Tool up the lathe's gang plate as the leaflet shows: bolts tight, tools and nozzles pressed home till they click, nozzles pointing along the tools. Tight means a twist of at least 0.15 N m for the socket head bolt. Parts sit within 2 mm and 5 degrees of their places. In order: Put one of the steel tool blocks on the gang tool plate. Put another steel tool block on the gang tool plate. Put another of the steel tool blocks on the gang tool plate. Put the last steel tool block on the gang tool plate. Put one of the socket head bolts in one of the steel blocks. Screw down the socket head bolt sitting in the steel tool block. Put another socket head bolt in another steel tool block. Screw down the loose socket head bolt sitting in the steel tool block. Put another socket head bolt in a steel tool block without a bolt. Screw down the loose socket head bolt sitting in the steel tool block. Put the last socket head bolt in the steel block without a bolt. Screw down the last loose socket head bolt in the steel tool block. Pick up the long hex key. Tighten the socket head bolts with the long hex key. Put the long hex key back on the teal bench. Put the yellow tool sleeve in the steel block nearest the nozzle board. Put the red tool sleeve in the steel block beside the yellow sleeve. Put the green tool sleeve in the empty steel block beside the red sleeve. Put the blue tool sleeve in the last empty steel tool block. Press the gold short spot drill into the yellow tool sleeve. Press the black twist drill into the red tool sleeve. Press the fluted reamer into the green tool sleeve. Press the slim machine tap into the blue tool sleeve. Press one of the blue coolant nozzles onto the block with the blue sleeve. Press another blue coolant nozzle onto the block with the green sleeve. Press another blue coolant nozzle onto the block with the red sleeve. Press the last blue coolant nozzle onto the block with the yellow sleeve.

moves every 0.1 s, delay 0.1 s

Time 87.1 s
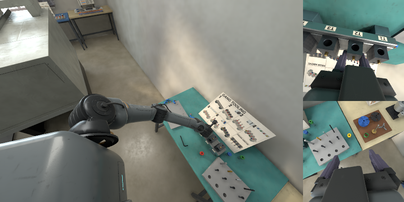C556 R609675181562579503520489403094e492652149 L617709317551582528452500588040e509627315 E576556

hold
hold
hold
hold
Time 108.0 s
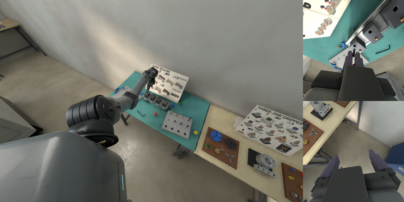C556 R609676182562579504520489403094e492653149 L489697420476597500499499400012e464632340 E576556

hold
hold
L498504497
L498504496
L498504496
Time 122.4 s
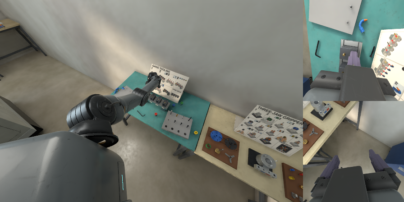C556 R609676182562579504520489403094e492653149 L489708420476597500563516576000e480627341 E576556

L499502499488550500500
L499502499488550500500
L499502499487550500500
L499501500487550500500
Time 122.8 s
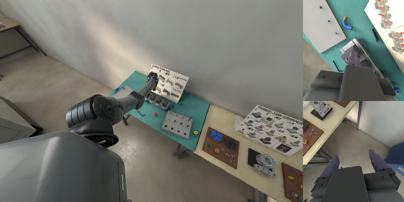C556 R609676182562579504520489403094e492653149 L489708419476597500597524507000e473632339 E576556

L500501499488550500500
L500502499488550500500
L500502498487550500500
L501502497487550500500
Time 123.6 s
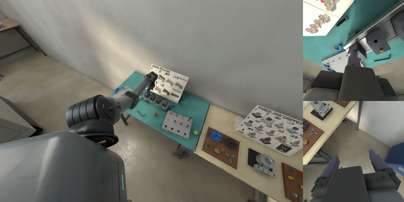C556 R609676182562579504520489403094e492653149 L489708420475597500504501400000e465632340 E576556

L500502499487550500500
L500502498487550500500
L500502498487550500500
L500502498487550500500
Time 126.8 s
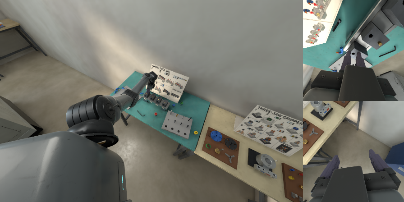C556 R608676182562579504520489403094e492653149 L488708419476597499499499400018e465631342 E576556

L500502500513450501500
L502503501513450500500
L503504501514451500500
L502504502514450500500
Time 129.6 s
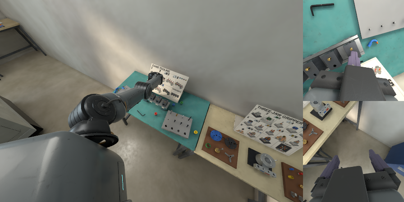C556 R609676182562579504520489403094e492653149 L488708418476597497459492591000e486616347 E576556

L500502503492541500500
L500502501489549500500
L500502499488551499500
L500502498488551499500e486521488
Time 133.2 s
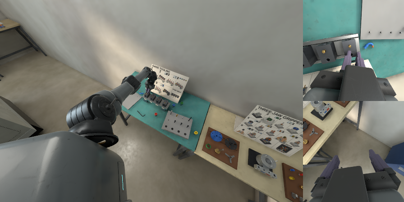C556 R608676182562579504520489403094e492653148 L488707420476597500436484575017e468613355 E576556

L502505496504483500500e498507496
L502505497507468500500e498509495
L502505498511455500500
L501505499513450500500
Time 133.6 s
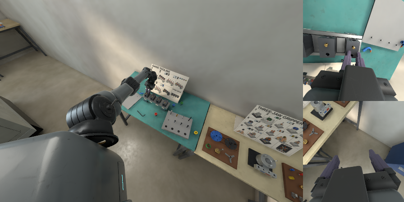C556 R609676182562579504520489403094e492653149 L489707420476597500415479548018e467615354 E576556

L499505500513449500500
L498505501513449501500e496515489
L498505501513448501500
L497505500513448501500
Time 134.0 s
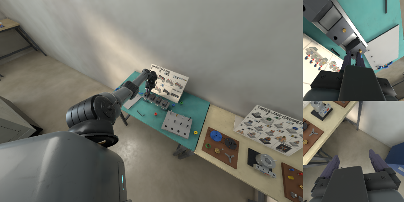C556 R609676182562579504520489403094e492653149 L489708419477597499406477473018e465620351 E576556

L497505500514448502500
L496505501514448502500
L495505501514448502500
L494504500513448502500
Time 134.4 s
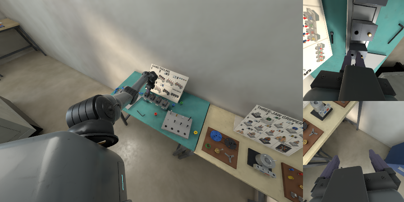C556 R609676182562579504520489403094e492653149 L489708419477597499452488413018e464627345 E576556

L496503499513448502500
L498502500513449501500
L500503500513450501500
L500504499513449501500
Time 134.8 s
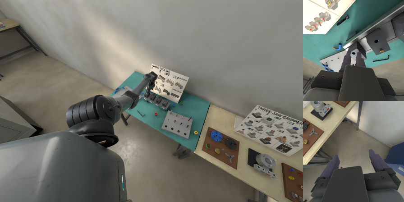C556 R608676182562579504520489403094e492653149 L488708419476597499526506404019e465632341 E576556

L502504500514449500500
L503505501514449500500
L501505501514449500500
L499506500514449501500
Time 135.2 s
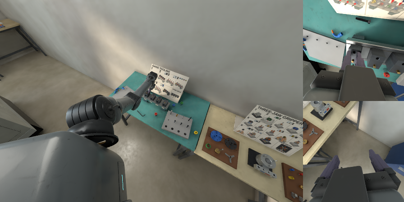C556 R609677182562579504520489403094e492653148 L489707419476597499585520451018e468633339 E576556

L499505499513449501500
L499505500513449501500
L498504501513449501500
L498505501513449501500
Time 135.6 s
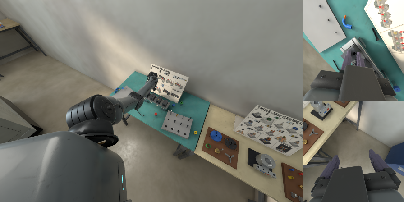C556 R609676182562579504520489403094e492653148 L489708419477597499594523526017e473632339 E576556

L497505501514449501500
L496505499513449502500
L496504499513449502500
L496504499513450501500
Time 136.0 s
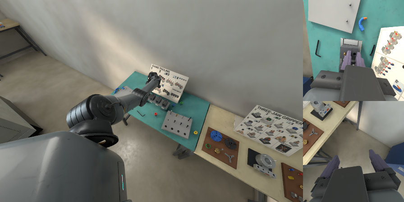C556 R609676182562579504520489403094e492653148 L489708420477597499548512587017e480626341 E576556

L497503499512450501500
L498502499512450501500
L500503500512454501500
L501504499508472500500
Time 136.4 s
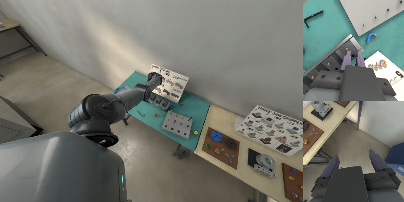C556 R608676182562579504520489403094e492653148 L488708419476597499475495597019e485619345 E576556

L502504500504490500500
hold
hold
L503504501501500499481
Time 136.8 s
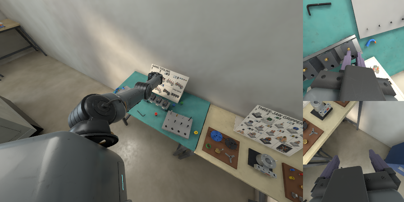C556 R608677182561579504520489403094e492653149 L488708419475597499459491591019e486617347 E576556

hold
hold
hold
hold
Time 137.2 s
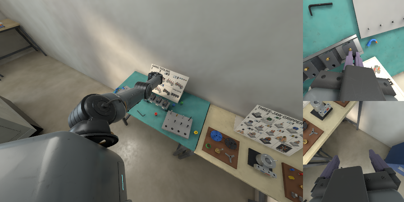C556 R609676182562579504520489403094e492653149 L489707418477597498459492591002e486616347 E576556

hold
L496506502501503501500
L496506502497522501500
L495506501492541501500
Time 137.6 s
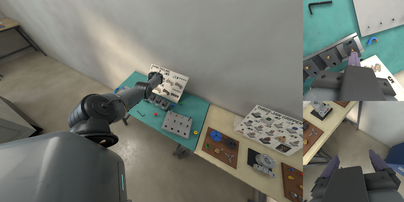C556 R609676182562579504520489403094e492653149 L489707419477597498465493593000e486616347 E576556

L498503500489549500500e492518490
L498503498488551500500
L499503497488551501500
L500503498487551501500
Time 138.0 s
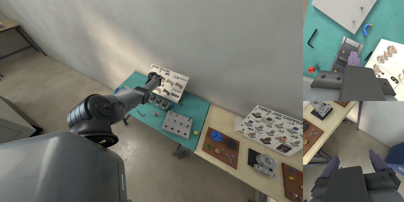C556 R609676182562579504520489403094e492653149 L488708420476597500537509592000e483623343 E576556

L500504497486551500500
L499504497486551500500
L499503496487551500500
L499503496487551500500
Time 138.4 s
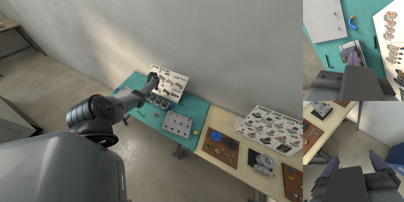C556 R609676182562579504520489403094e492653149 L489708420476597500590522537000e477629340 E576556

L499503497487551501500
L499502499487551501500
L499502498487551500500
L500502497487551500500
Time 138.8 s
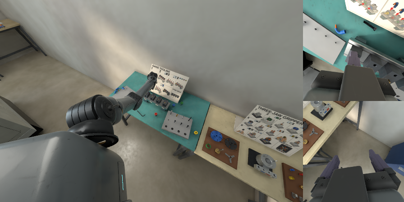C556 R609676182562579504520489403094e492653149 L488708420476597500588522459000e470632338 E576556

L500503497487551500500
L500503496486551500500
L500503496486551501500
L500503496487551501500
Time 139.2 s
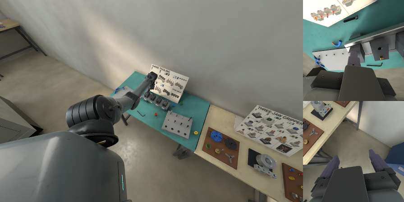C556 R609676182562579504520489403094e492653149 L489708420476597500533509406000e466633339 E576556

L500503497487551500500
L499503497486551500500
L499503497486551500500
L500503497487550500500
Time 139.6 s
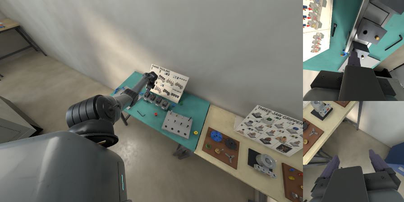C556 R609676182562579504520489403094e492653149 L488708420476597500457490410000e464630343 E576556

L500504496487550500500
L500504496487550500500
L500503496487550500500
L499503496487550501500
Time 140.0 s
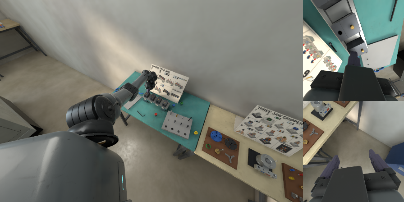C556 R609676182562579504520489403094e492653148 L489708420476597501408478469000e464623349 E576556

L499503498487550501500
L499502499487550500500
L500502498487550500500e505491505
L500503497488547500518
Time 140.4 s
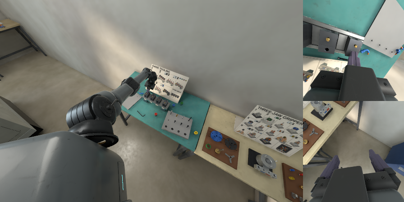C556 R609676182562579504520489403094e492653148 L488708420476597500414479547000e467616353 E576556

L501503496492529500500
hold
L500503495499501500500
hold
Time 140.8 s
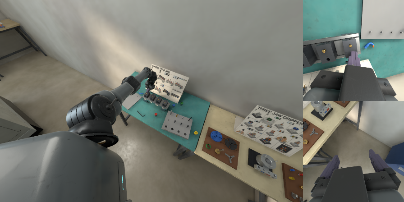C556 R609676182562579504520489403094e492653148 L488708420476597500436484575000e468614354 E576556

hold
hold
hold
L502505495
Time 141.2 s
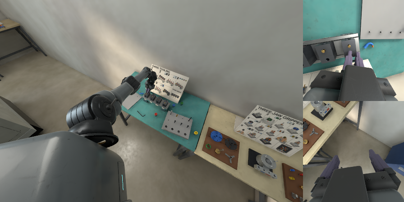C556 R608676182562579504520489403094e492653148 L488707421476597501436484575017e468614354 E576556

hold
L500506495500498500500
L500506495501492500500
L501507495503483501500
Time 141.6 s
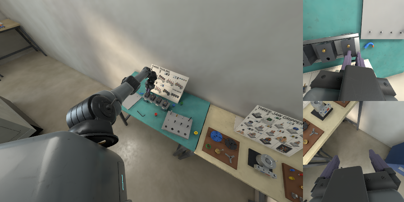C556 R609676182562579504520489403094e492653148 L488707420477597500434484574017e467614355 E576556

L502507496507469501500
L503507496511456500500e495513493
L502507496513450500500
L500506498513449500500
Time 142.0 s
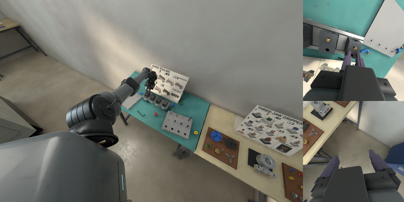C556 R609676182562579504520489403094e492653148 L488707419476597499408477531017e467616353 E576556

L501506501514449500500
L501506502515448500500
L498506501515448501500e496519485
L497506500514448501500e498519484
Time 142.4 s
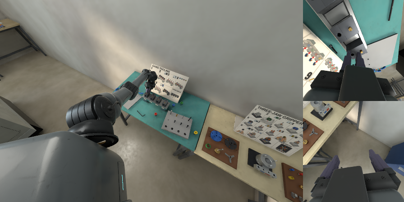C556 R609676182562579504520489403094e492653149 L489707419477597499413479456017e465621350 E576556

L496506500513448501500e499516486
L495506500513448502500
L496505501514448502500
L497505500514448502500
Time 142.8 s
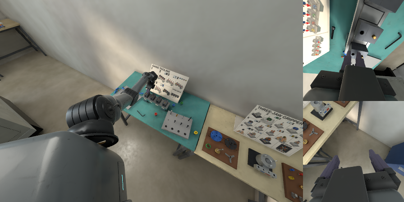C556 R609676182562579504520489403094e492653149 L489708419477597499469492405017e464629344 E576556

L497504500513449501500
L499504500513449501500
L500505500513449501500
L501505500514449501500
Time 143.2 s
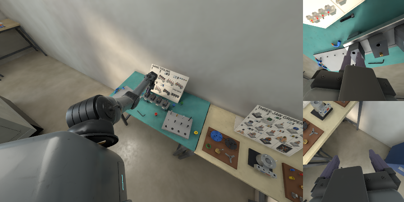C556 R608676182562579504520489403094e492653149 L488708419476597498543509410019e466632340 E576556

L502506501515449500500
L502507501515449500500
L500507499514449501500
L499506500514449501500
